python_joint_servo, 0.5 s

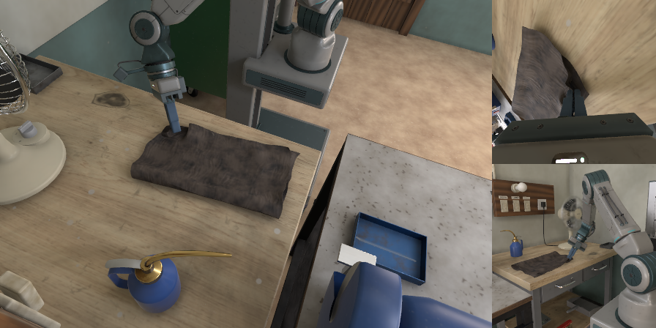R joints 105 37 -26 96 56 60 -28, -155 -524 19, 37 -35 -86, -64 57 -51, 2. Torso joints 331. Camera 162 -979 590, -16 59 -79, 93 36 8
arm.servo_j([1.839, 0.651, -0.448, 1.680, 0.975, 1.046, -0.493])
arm.gripper.move(0.002)
torso.move(0.331)

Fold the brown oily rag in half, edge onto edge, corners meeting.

arm.servo_j([1.853, 0.632, -0.456, 1.736, 0.966, 1.034, -0.532])
arm.gripper.move(0.000)
torso.move(0.330)
